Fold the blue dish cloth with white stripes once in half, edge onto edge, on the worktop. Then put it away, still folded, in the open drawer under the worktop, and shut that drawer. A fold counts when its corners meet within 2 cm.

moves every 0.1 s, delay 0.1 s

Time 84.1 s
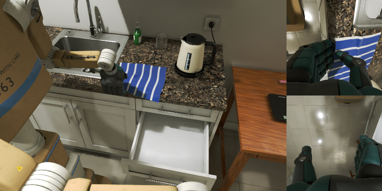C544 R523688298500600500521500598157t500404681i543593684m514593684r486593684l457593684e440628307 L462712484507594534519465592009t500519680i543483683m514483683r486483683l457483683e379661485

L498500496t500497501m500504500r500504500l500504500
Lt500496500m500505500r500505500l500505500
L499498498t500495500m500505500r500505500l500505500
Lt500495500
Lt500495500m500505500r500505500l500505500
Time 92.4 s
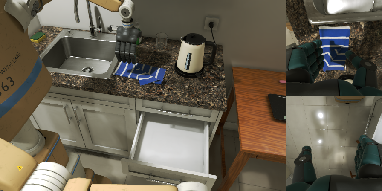C544 R524688298500600500521500598157t500404681i543593684m514593684r486593684l457593684e440629307 L478689529500600500526500597077t500553680i543450684m514450684r486450684l457450684e401591537

hold
L498497500500500500500
hold
L498498500500501500500
L500502502500507500500
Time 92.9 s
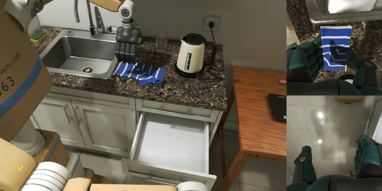C544 R523688298500600500521500598157t500404681i543593684m514593684r486593684l457593684e440629307 L478690529500600500526500596078t500553680i543450684m514450684r486450684l457450684e401592537

L502506505500514500500
L504509506500518500500
L504509506500518500500
L503509504500517500500
L503509504500517499500
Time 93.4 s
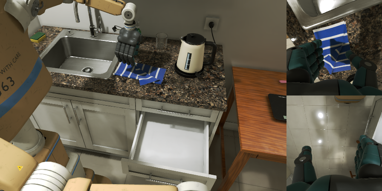C544 R524688298500600500521500598157t500404681i543593684m514593684r486593684l457593684e440629307 L480695532499600499554501584078t500553680i543450684m514450684r486450684l457450684e402603534

L503510504500518499500
L502510504501518500500
L502511503500517500500
L502512503500517500500
L501514503500517499500
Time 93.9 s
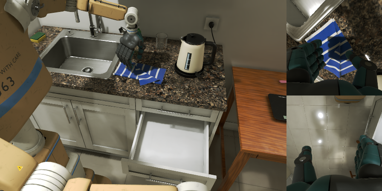C544 R523688298500600500521500598157t500404681i543593684m514593684r486593684l457593684e440629307 L482701534498600499576502564078t500553680i543450684m514450684r486450684l457450684e403611532

L501516502500517499500
L501518501501515499500
L500518501501512500500
L499515500501508500500
L499511499
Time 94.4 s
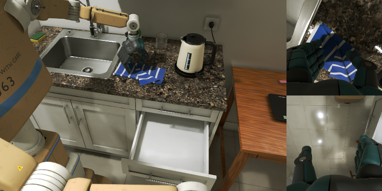C544 R524688298500600500521500598157t500404681i543593684m514593684r486593684l457593684e440629307 L483712536498600499592503540078t500553680i543450684m514450684r486450684l457450684e405622526

L497505495
L495501491
L494500486
L494500483499499501500
L493500480
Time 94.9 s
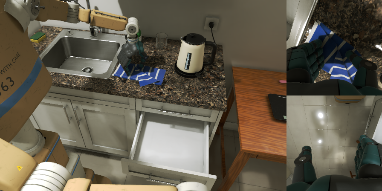C544 R523688298500600500521500598157t500404681i543593684m514593684r486593684l457593684e440629307 L482714531499600500592501540078t500554680i543450684m514450684r486450684l457450684e403624526

L492500477499498501500
L491500476t500500501
L490500476499498501500
L491500476
L492500477499498501500
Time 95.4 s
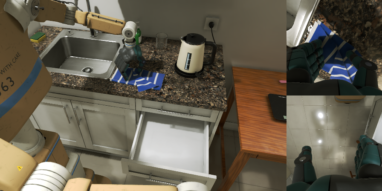C544 R523688298500600500521500598157t500404681i543593684m514593684r486593684l457593684e440628307 L480713520499600500591501542079t500555680i543450684m514450684r486450684l457450684e400626525

L492501480
L492501482
L493500485t500498500
L494500488499499501500
hold
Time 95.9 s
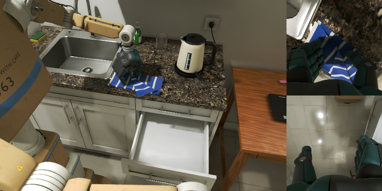C544 R523688298500600500521500598157t500404681i543593684m514593684r486593684l457593684e440628307 L477713511500600500590500543080t500555681i543450684m514450684r486450684l457450684e397629524

Lt500498500
hold
Lt500497500
Li500499500
hold
L498499499
L499490497500498501500
L500480494500496501500
